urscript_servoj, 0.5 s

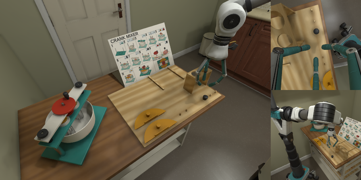R joints 54 123 -85 129 -92 58 83, 172 -472 148, 1 0 -100, -26 96 0, 37, tips 0 -25 200, 22 13 199, -22 13 199. Torso joints 491. Base. Camera 216 132 616, 35 -62 -70, -89 -45 -5
servoj([0.9483, 2.1395, -1.4807, 2.2589, -1.6000, 1.0164, 1.4473])
rq_move(201)
set_thumb([0.000, -0.025, 0.200])
set_index([0.022, 0.013, 0.199])
set_middle([-0.022, 0.013, 0.199])
set_torso([0.491])
set_base([0.000, 0.000, 0.0000])

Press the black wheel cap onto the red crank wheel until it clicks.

servoj([0.9297, 2.0682, -1.7418, 2.1336, -1.7391, 0.7836, 1.4402])
rq_move(200)
set_base([0.000, 0.000, 0.0002])
